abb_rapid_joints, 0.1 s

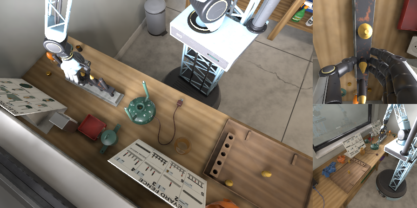R joints 27 43 -8 103 15 33 -59, 633 -365 146, 6 1 -100, 97 23 6, 32, tips 0 -34 175, 30 21 178, 0 21 178, -30 21 178. Torso joints 604. Base. Camera 681 312 974, -22 -28 -93, -68 73 -6
MoveAbsJ [27.3,43.5,-8.2,102.6,14.8,32.8,-58.6], vmax, fine, tool0;
g_MoveTo 31.5;
Set_thumb [0.0,-33.9,174.9];
Set_index [30.3,20.9,177.8];
Set_middle [0.0,21.0,177.6];
Set_ring [-30.3,21.2,177.9];
Set_torso [604.3];
Set_base [0.0,0.0,0.0];

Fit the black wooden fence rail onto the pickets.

MoveAbsJ [27.5,43.5,-8.0,102.5,14.9,32.9,-58.7], vmax, fine, tool0;
g_MoveTo 33.2;
Set_thumb [0.0,-35.0,174.9];
Set_index [30.3,22.0,177.9];
Set_middle [0.0,22.1,177.6];
Set_ring [-30.3,22.4,177.9];
